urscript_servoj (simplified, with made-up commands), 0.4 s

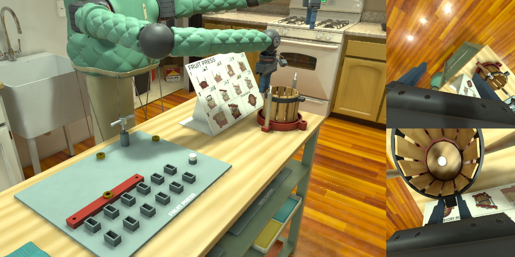R joints 89 14 -95 88 -92 85 75, 786 134 132, 0 -1 -100, -1 -100 1, 29. L joints 98 61 -82 91 93 -104 61, 810 492 363, 0 0 -100, 51 -86 0, 110. Torso joints 697. Base. Camera 1396 -1097 615, -57 69 -45, 77 63 0
right: servoj([1.5517, 0.2453, -1.6537, 1.5416, -1.5985, 1.4815, 1.3103])
right: rq_move(187)
left: servoj([1.7053, 1.0663, -1.4298, 1.5829, 1.6300, -1.8219, 1.0578])
left: rq_move(0)
set_torso([0.697])
set_base([0.000, 0.000, 0.0000])

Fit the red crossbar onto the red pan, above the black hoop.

right: servoj([1.5612, 0.2477, -1.6466, 1.5472, -1.5918, 1.4891, 1.3124])
right: rq_move(138)
left: servoj([1.7056, 1.0667, -1.4297, 1.5841, 1.6300, -1.8220, 1.0585])
